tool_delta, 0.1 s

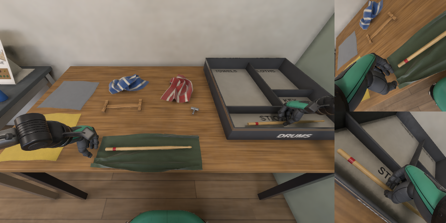R 526 479 375, 2 100 -9, -16 9 98, 8, tips 16 35 124, 21 59 125, 4 58 125, -13 54 121, -27 55 109. L -275 458 225, 0 98 -21, 0 -21 -98, 22, tips 15 -28 124, 21 -65 126, 4 -66 125, -13 -66 122, -27 -68 109. Base. Head 0 43. Camera 535, 0 74 67, 100 0 0

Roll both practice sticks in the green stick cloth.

R502500479499500501492t500512496i500494498m499497499r500499500l500500500 L500500500500500500501t500501500i500499500m500500501r500500500l500500500 B500500500
